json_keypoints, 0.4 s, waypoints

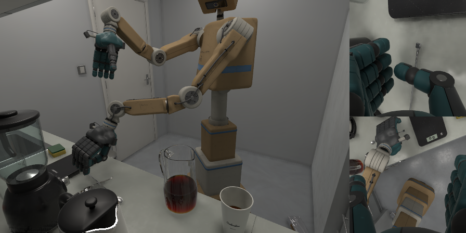R 638 85 442, 15 33 -93, 38 -89 -26, 156, tips 0 -96 181, 43 93 184, 14 93 184, -14 93 184, -43 93 184. L 740 314 69, 52 26 -82, -57 -61 -56, 5, tips 0 -10 166, 43 -42 183, 14 -42 183, -14 -42 183, -43 -42 183. Camera 515 1084 527, -19 -92 -33, -98 21 -4
{"right": {"points": [619.5, 44.9, 553.7, 603.7, 163.2, 464.7, 671.4, 6.7, 419.5], "thumb": [0.0, -95.8, 180.6], "index": [42.7, 92.9, 183.7], "middle": [14.2, 92.9, 183.7], "ring": [-14.2, 92.9, 183.7], "little": [-42.7, 92.9, 183.7]}, "left": {"points": [678.4, 282.9, 166.6, 733.1, 306.5, 61.7, 747.6, 321.9, 75.9], "thumb": [0.0, -10.3, 165.8], "index": [42.7, -41.6, 183.4], "middle": [14.2, -41.6, 183.4], "ring": [-14.2, -41.6, 183.4], "little": [-42.7, -41.6, 183.4]}}

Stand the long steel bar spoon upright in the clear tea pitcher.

{"right": {"points": [619.4, 44.7, 553.9, 603.4, 163.0, 464.7, 671.2, 6.5, 419.6]}, "left": {"points": [683.4, 272.2, 127.7, 722.6, 291.3, 15.2, 740.0, 305.8, 26.6], "thumb": [0.0, -10.7, 165.4], "index": [42.7, -41.4, 183.4], "middle": [14.2, -41.4, 183.4], "ring": [-14.2, -41.4, 183.4], "little": [-42.7, -41.4, 183.4]}}
